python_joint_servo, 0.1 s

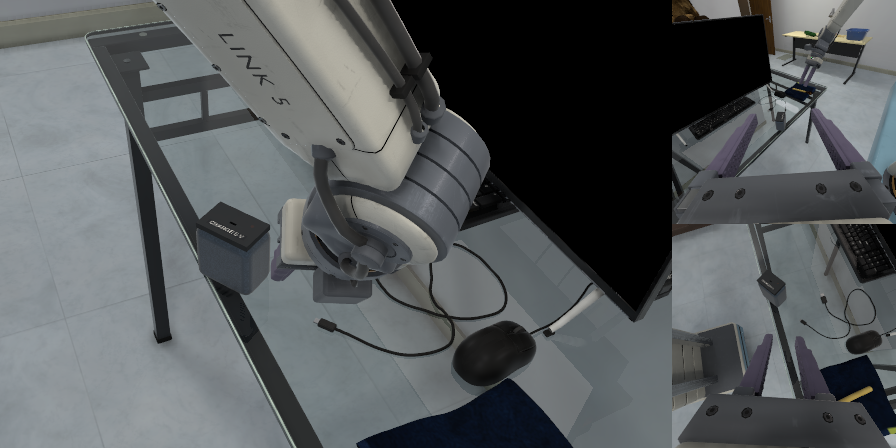R joints 11 38 107 49 49 63, 722 -134 192, 10 56 -82, 93 -34 -12, 33. L joints 74 7 139 52 90 31, 505 271 386, 62 -71 -34, -74 -67 5, 80. Torso joints 730. Camera 529 -484 601, 39 64 -67, 88 -46 8
right.servo_j([0.200, 0.656, 1.867, 0.862, 0.848, 1.093])
right.gripper.move(0.033)
left.servo_j([1.293, 0.125, 2.426, 0.913, 1.571, 0.536])
left.gripper.move(0.080)
torso.move(0.730)

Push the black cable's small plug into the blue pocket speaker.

right.servo_j([0.163, 0.844, 1.673, 0.822, 0.918, 0.981])
